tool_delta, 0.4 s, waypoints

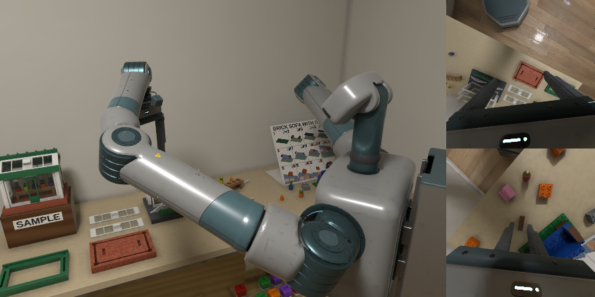R 584 720 1406, 0 100 0, -87 0 50, 36. L -248 397 983, 0 100 0, -56 0 -83, 128. Base. Camera 1561, -1 35 94, 100 2 0

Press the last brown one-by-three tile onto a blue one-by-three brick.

R502502524500500499500 L500500500500500500500 B500501500
